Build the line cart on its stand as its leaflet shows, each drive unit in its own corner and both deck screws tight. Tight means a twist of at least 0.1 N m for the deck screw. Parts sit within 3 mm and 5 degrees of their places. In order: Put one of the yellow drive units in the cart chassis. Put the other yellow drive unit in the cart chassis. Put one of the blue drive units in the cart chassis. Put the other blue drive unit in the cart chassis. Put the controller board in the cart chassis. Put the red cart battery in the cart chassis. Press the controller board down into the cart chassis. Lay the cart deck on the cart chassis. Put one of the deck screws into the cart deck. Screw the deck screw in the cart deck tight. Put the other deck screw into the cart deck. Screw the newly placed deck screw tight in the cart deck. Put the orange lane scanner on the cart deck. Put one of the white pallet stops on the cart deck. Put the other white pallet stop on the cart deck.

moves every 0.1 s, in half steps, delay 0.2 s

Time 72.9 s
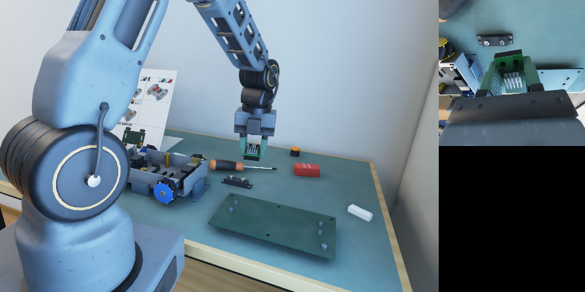C520 R517560415500600500597500476037e475461360

R403498504500508500500
R403498504500508500500
R403498504500506502500
R405498504500506502500
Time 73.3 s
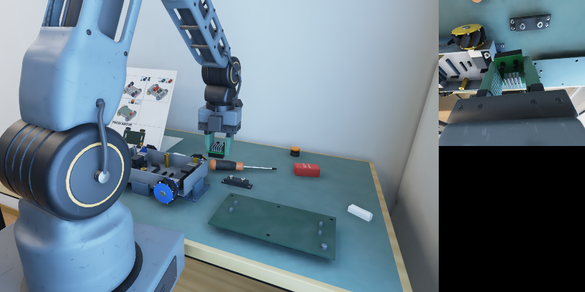C520 R495560415501600500595499470037e466457356

R403498504500508502500
R407502504500508502500
R423526504500506500500
R443550503500504500500
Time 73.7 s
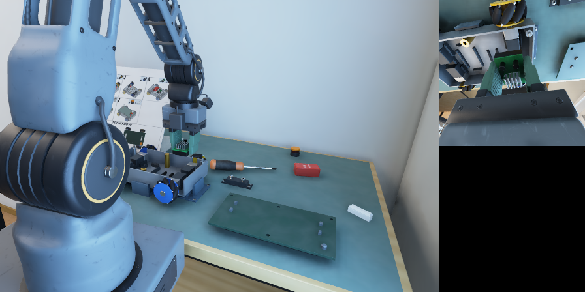C520 R474560416500600500594500465037e459456353

R472556500500502502500
R492546501
R500526500
R500508500
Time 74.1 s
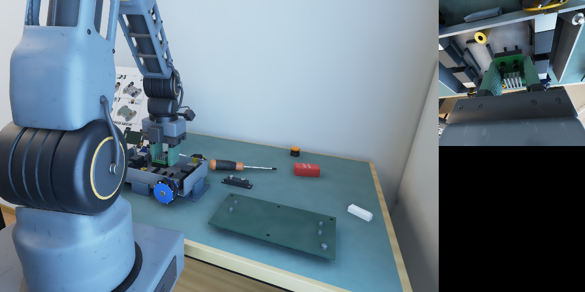C520 R467570416500600500593500463037e458458360

hold
hold
hold
R502504500
R502506502
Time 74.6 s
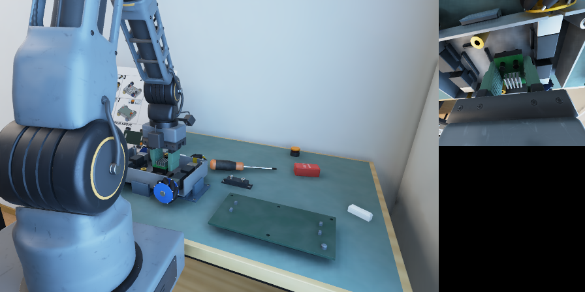C520 R466571416500600500593500463037e458458361

R500508502
R500508500
R500508498
R500508500
